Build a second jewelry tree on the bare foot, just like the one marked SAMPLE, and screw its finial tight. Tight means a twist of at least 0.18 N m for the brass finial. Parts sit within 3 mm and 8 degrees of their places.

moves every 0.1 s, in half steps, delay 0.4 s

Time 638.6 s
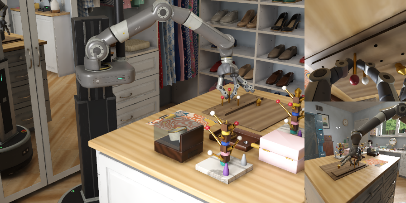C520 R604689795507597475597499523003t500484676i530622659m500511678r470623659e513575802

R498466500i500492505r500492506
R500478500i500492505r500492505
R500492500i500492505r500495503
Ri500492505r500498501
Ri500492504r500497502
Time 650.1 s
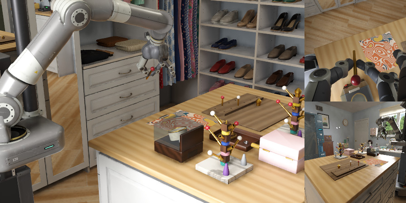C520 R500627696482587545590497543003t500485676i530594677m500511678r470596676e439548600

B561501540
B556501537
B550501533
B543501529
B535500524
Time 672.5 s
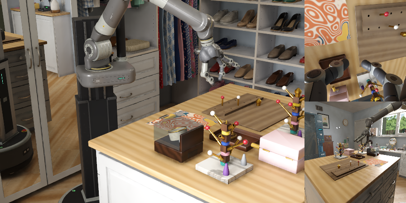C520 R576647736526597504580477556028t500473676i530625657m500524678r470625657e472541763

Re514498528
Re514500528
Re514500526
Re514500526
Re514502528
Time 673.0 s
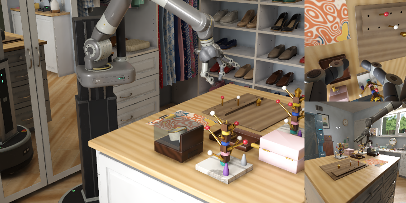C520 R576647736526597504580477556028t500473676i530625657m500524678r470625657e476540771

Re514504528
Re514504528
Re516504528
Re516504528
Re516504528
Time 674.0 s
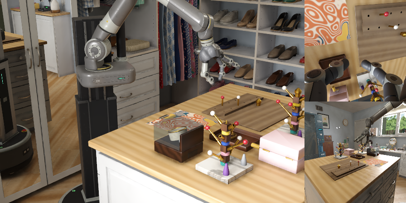C520 R576647736526597504580477556028t500473676i530625657m500524678r470625657e483542786

R520530568478482482500
R520532570476480482500
R518532566476480482500
R518534566476480482500
R518536564476478482500
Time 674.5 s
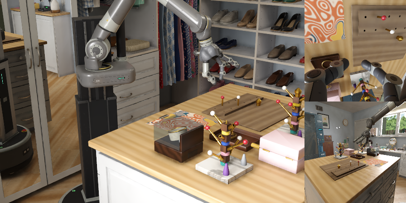C520 R579651747534594496571477566028t500473676i530625657m500524678r470625657e479538793

R518536564476478480500
R518538564476480480500
R518542562476480482500
R518548564476480482500
R518550558476480482500
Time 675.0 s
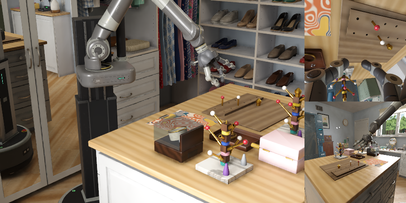C520 R585660765552584484553483583028t500473676i530625657m500524678r470625657e478538801

R514554546478482482500e544538528
R508552534484486486500
R504540516490492492500
R500526504496496496500
R498512500
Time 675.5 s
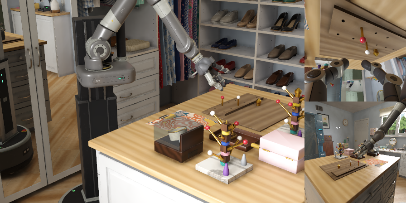C520 R590672782568570478534496594028t500473676i530625657m500524678r470625657e487546811

hold
hold
R500516500
R502530500
R502540500
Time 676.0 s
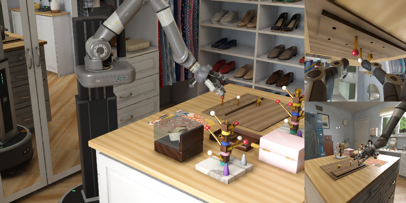C520 R591680785573564478529500596028t500473676i530625657m500524678r470625657e492550813

R500544500
R498536500
R500522498
R500510500
hold
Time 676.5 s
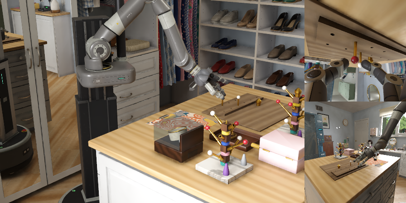C520 R591688785573564478529500596028t500473676i530625657m500524678r470625657e498556813

R498500500
Rt500504500m500496500
Rt500505500
Rt500505500m500496500
Rt500505500m500495500
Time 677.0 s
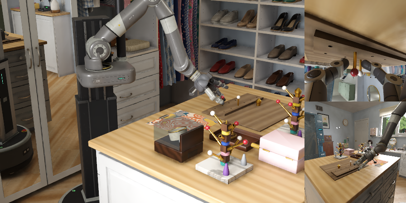C520 R591691785573564478529500596028t500473676i530625657m500524678r470625657e500558813

Rt500505500
Rt500505500m500495500
Rt500505500m500495500
Rt500505500m500495500
Rt500505500m500495500
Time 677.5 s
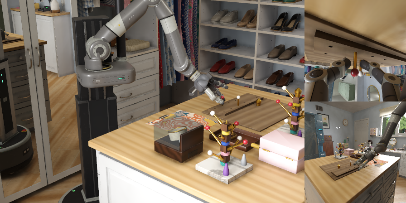C520 R591691785573564478529500596016t500480676i530625657m500518678r470625657e500558813

Rt500505500m500495500
R500498500t500501499m500498499
R500488500t500503498i500498502m500493497r500496503
R500476500t500506497i500493506m500489495r500493506
R500466500i500490508r500493506
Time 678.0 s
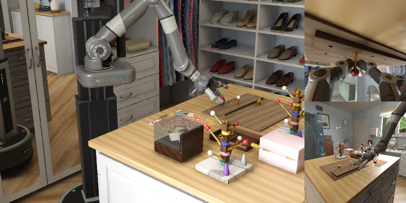C520 R591691785573564478529500596005t500485676i530625657m500514678r470625657e500558813

R500466500t500507497i500491507r500492506
R500478500i500492506r500492506
Ri500492505r500492506
Rt500506498i500492505r500492505
Ri500492505r500492505
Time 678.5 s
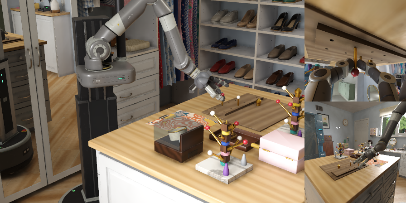C520 R591686785573564478529500596003t500486676i530617663m500512678r470619662e496553813

R498498498i500492505r500492505
R490492488502502500500i500492505r500492505
R480484474506506498500i500493504r500492505
R466476454512512496500
R456472438516516496500
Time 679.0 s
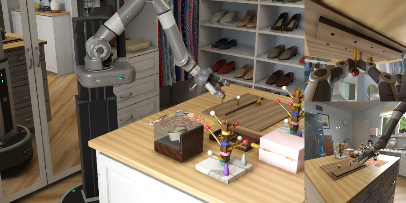C520 R591684785573564478529500596003t500486676i530606671m500512678r470607670e495553813

R448472424520520496500
R447470414522522494500
R449470410522524494500
R449472408524526494500
R451474408524526492500
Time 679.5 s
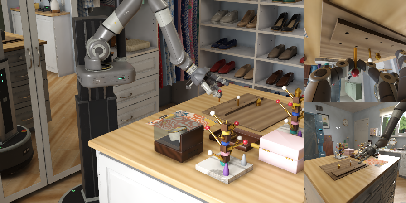C520 R583679773573565477539490592003t500486676i530599675m500512678r470598676e488545801

R455474406524526492500
R457476406524526492500
R457476404524526492500
R459476404524526492500
R463476404524528492500
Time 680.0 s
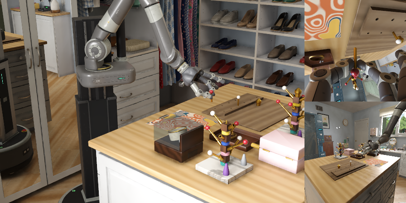C520 R569671748571565474558467575003t500486676i530598675m500512678r470598676e476538783

R465478404524526492500
R467480404524526492500
R469480404522526490500
R471480408520524490500
R475482412520522492500e460508452
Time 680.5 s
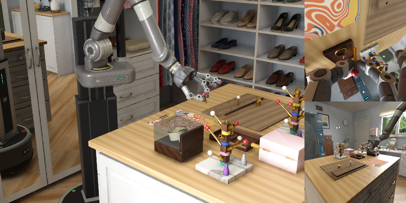C520 R558664721569566471571448548003t500486676i530598675m500512678r470598676e464535768

R477484412520522492500
R479486414518520492500
R481486418516518492500
R482486424514516494500
R484488430510514494500
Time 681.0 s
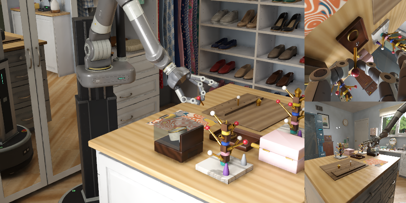C520 R550659693567567469574434516003t500486676i530598675m500512678r470598676e452537754

R488490432508510494500
R490492436506508496500
R486488426504506496500e420566425
R491486416502502498500e428578426
R489486402e442586432
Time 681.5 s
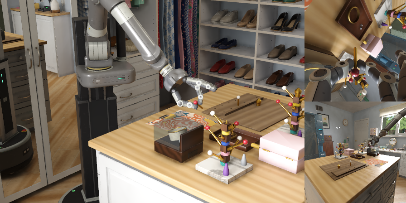C520 R546656674566568467571430498003t500486676i530598675m500512678r470598676e435546735

R491490396e458590438
R495490394e478588446
R501492394e498584452
R505494394
R509498392
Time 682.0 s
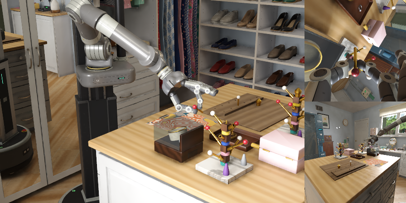C520 R543653650565568467570429493003t500486676i530598675m500512678r470598676e418568716

R515502396
R525508406
R530514424
R534520456
R534522482
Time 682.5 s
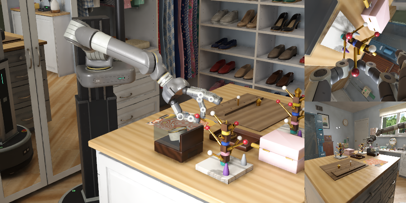C520 R543651621566568468570429493003t500486676i530598675m500512678r470598676e424591704

R526518500
R518512508
R510506508
hold
R500500500
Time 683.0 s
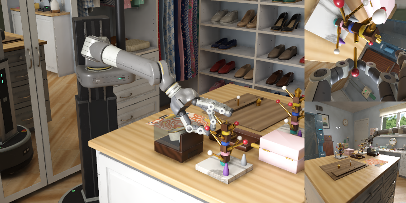C520 R552657607566568467570429493003t500486676i530598675m500512678r470598676e439602702

hold
R500500500500498500500
R504500498502494500500
R506502496502490500500
R504504498
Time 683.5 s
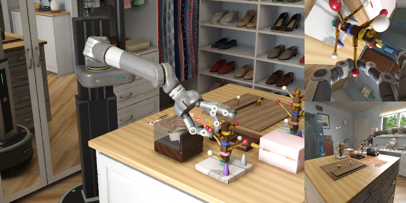C520 R553658608566568467570429494003t500486676i530598675m500512678r470598676e439601702

R504504502
R504502504
R504504504
R504506504
R502504504
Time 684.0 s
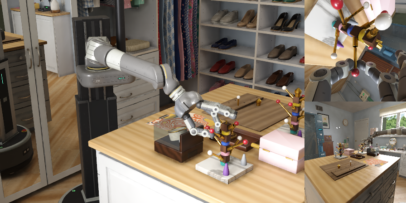C520 R554658608567568471570429497003t500486676i530598675m500512678r470598676e442605701

hold
R500500500
hold
hold
R504502504
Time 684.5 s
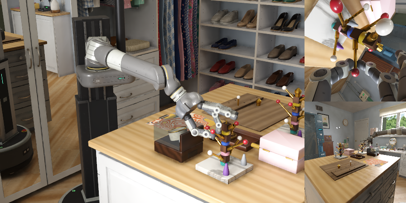C520 R555659609567568471570429496003t500486676i530598675m500512678r470598676e442605701

R508506508498502500500
R510510510496504500500
R508512512496506498500
R506508510
R504506506500504498500e492502500
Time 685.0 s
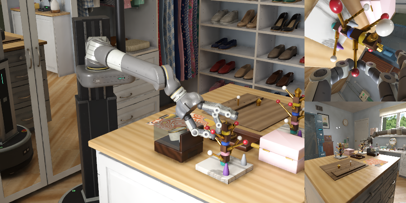C520 R556660609567568470570429497003t500486676i530598675m500512678r470598676e442604701

R502502504
hold
hold
hold
Rt500503499m500495498
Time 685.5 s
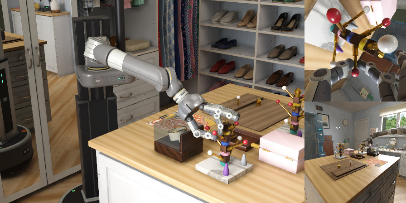C520 R558662611567566466569428495003t500486676i530598675m500512678r470598676e439603701

Rt500499500m500499500
Rt500498500m500501500
Rt500497500m500503500
Rt500496500m500504500
Rt500492500i500507496m500508500r500508496
Rt500490500i500515491m500509500r500515491
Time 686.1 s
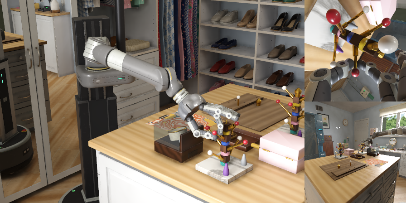C520 R558662611567566466569428495005t500485676i530598675m500513678r470598676e439603701

Rt500492500i500516490r500519488
Ri500515489r500513491
Ri500513490m500502500r500510492
Ri500510492r500508493
R500500500r500507493
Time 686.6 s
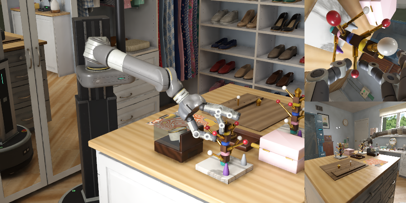C520 R558662612567566466569428495021t500477676i530607670m500521678r470607671e440603701

Ri500503497r500506495
hold
hold
R490490492
R480480488
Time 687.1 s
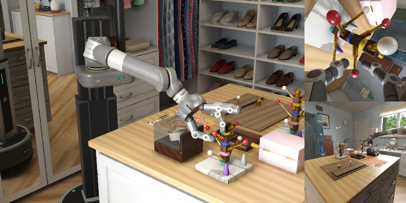C520 R558662612567566466569428495027t500474676i530623658m500524678r470623658e440603701

R472466496500498504500
R472458512500496506500
R474450542498494506500
R474448570500494508500
R479450590500492512500
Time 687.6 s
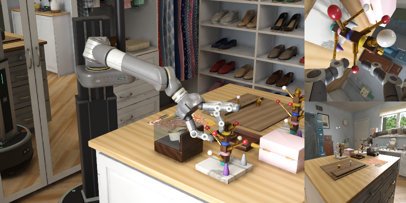C520 R554658610566567466570429495027t500473676i530624657m500524678r470625657e438601702

R489458600500492512500e466420532
R499466604502492512500e476428534
R503470606502490514500e488432536
R509472608500490514500
R513476608500490514500
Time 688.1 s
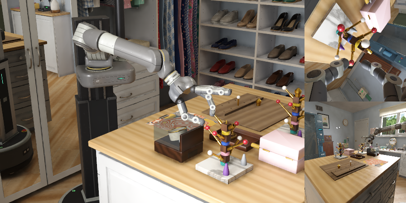C520 R548646626563571469575434500027t500473676i530624657m500524678r470625657e426581708

R517482610502490514500
R521486610502490514500
R525488608502490514500e522456536
R527490608500490514500e526462534
R529496606500490514500
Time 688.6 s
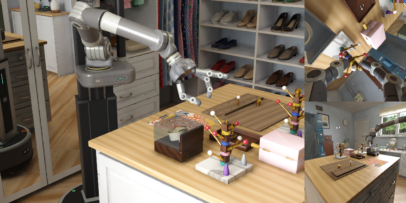C520 R550639656556578473582443507027t500473676i530624657m500524678r470625657e425562719

R531498606500490514500
R537502606500490514500
R539504604500490514500
R539508602500490514500
R541510600500490514500e556494518
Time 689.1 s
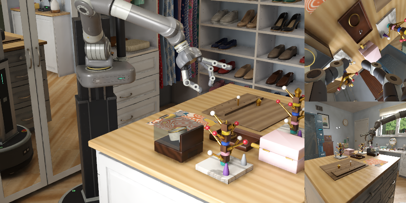C520 R556637686548584477587454515027t500473676i530624657m500524678r470625657e433550730

R545512598500492514500e560502514
R547516598500490514500
R549520598500490514500
R551520596500490512500
R553524594500490512500
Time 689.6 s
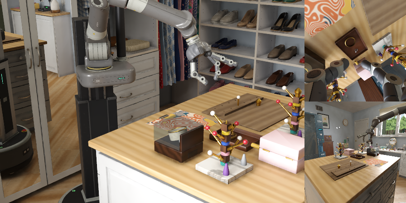C520 R567639714539590481591466524027t500473676i530624657m500524678r470625657e448547737

R553528590500492512500
R557532588498492512500
R557536588498490512500e588542525
R559538586500490512500
R561542580500492510500
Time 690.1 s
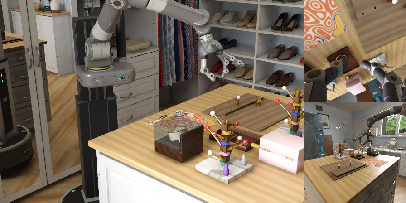C520 R581645741528594483592478532027t500473676i530624657m500524678r470625657e470551743

R562546578498492510500
R562550576498490510500
R562558572500490510500
R558564564500492510500
R548566550498494508500
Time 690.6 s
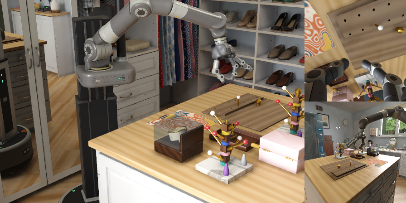C520 R597656765518597485591489539027t500473676i530624657m500524678r470625657e495565754

R536564536498494504500
R520550518500496502500e526548516
R508532504
R502514498
hold
